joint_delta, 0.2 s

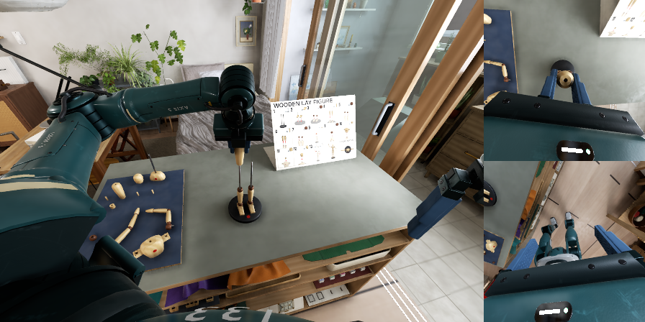R joints 95 37 -60 121 -69 115 -90, 326 -133 363, 0 0 -100, 0 -100 0, 110. L joints 89 57 -78 119 -110 100 88, 467 273 274, 37 21 -91, 52 -86 1, 28. Torso joints 490. Base. Head 31 38. Camera 103 45 570, 67 41 -62, 52 -86 0

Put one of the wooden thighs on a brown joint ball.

L505503484503497489504494 B500500500
